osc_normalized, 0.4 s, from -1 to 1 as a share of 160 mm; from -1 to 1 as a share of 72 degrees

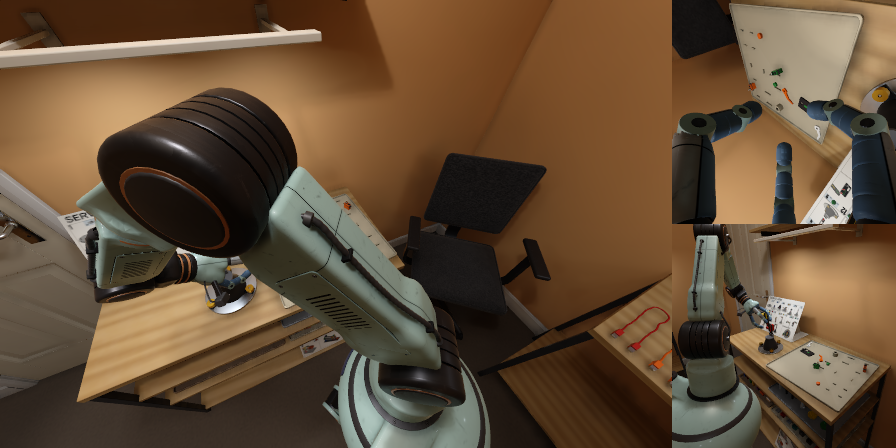R 409 65 1048, 0 -73 -69, 72 48 -50, 52, tips 0 -33 147, 30 17 146, -29 17 147. Base. Head -48 48. Camera 23 151 1553, 45 -50 -74, -74 -67 0

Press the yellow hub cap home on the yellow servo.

[0.022, 0.099, 0.023, 0.110, -0.091, -0.160, 0.27, 0.000, 0.000, 0.000, 0.000, 0.000, 0.000, 0.000, 0.000, 0.000, 0.000, 0.000, 0.000, 0.000, 0.000]
